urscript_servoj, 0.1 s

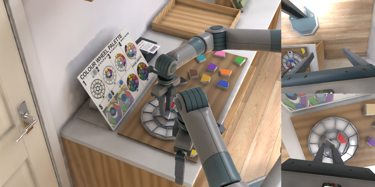R joints 75 10 -76 86 -105 100 97, 619 24 78, 0 0 -100, -41 -91 1, 28. L joints 117 78 -85 122 -68 113 -132, 404 447 333, 0 0 -100, 0 100 0, 128. Torso joints 658. Base. Camera 236 1160 1302, 29 -67 -68, -93 -38 -3
servoj([1.3144, 0.1826, -1.3332, 1.4994, -1.8392, 1.7378, 1.6891]) # right
rq_move(198) # right
servoj([2.0488, 1.3647, -1.4890, 2.1233, -1.1791, 1.9761, -2.2965]) # left
rq_move(0) # left
set_torso([0.658])
set_base([0.000, 0.000, 0.0000])

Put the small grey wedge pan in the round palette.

servoj([1.2981, 0.1443, -1.3294, 1.4311, -1.8701, 1.7188, 1.8197]) # right
rq_move(216) # right
servoj([2.0491, 1.3639, -1.4888, 2.1237, -1.1779, 1.9759, -2.2952]) # left
set_base([0.000, 0.000, 0.0001])
